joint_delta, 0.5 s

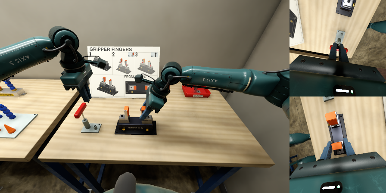R joints 88 39 -91 106 -85 63 -16, 455 -49 103, 7 44 -90, 99 -15 0, 37. L joints 94 36 -81 91 -87 101 -44, 496 165 177, 0 0 -100, -99 16 0, 9. Torso joints 370. Base. Head -8 39. Camera 114 -11 470, 77 -10 -63, -13 -99 0

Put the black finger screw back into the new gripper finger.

R548543517519552534493501 L501500500500501501500492 E499499
